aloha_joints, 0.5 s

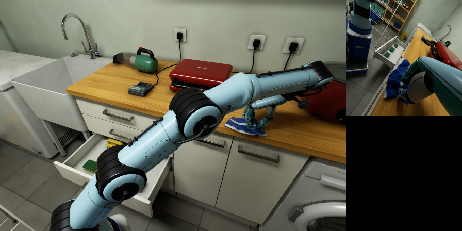R joints 89 44 5 45 27 112 -130, 330 -716 503, -1 0 -100, 70 71 -1, 13, tips 18 39 148, 25 70 149, 5 69 148, -15 61 145, -33 67 130. Camera -63 -197 1000, 73 -29 -62, -38 -92 -2
[1.560, 0.768, 0.081, 0.788, 0.471, 1.946, -2.273, 0.11, 0.018, 0.039, 0.148, 0.025, 0.070, 0.149, 0.005, 0.069, 0.148, -0.015, 0.061, 0.145, -0.033, 0.067, 0.130]

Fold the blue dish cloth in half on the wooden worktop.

[1.560, 0.768, 0.084, 0.791, 0.468, 1.941, -2.274, 0.00, 0.018, 0.048, 0.148, 0.025, 0.060, 0.149, 0.005, 0.060, 0.149, -0.015, 0.058, 0.144, -0.033, 0.060, 0.130]
